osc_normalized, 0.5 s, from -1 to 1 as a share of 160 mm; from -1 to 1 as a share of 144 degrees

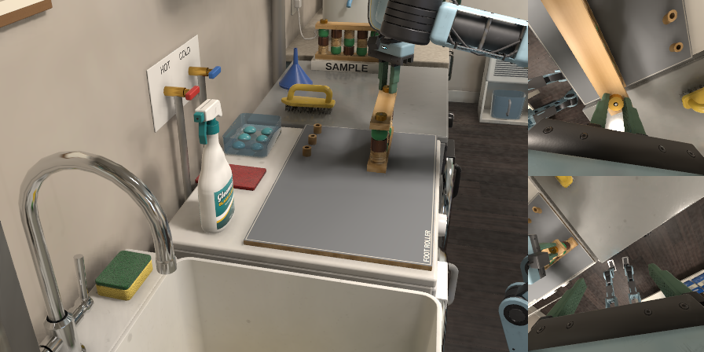R 428 -56 1173, 0 0 -100, 0 -100 0, 110. L 488 152 1001, 0 0 -100, 95 -31 0, 24. Base. Camera -92 1441 1509, 53 -69 -48, -80 -59 -3

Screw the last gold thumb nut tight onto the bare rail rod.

[0.000, 0.000, 0.000, 0.000, 0.000, 0.000, -1.00, 0.000, -0.001, -0.001, 0.001, 0.000, -0.248, 0.71, 0.000, 0.000, 0.000]
